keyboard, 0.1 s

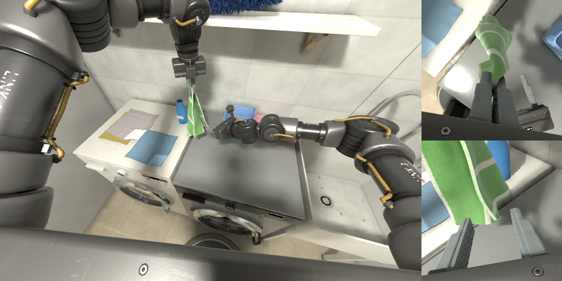R 6 471 486, -63 47 61, 70 0 72, 45. L -78 306 525, -2 100 9, 97 0 26, 3. Base. Head 5 50. Camera 948, 0 77 64, 100 0 0

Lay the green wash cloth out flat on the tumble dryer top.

R> a3 f2 w3 x3
